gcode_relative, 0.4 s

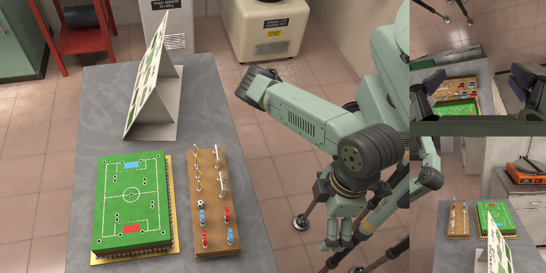R 403 290 270, 0 0 -100, 0 100 0, 120. Base. Camera 646 572 907, 1 -61 -79, -100 -2 0

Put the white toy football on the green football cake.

M100 (base) 31.8 62.1 -3.4
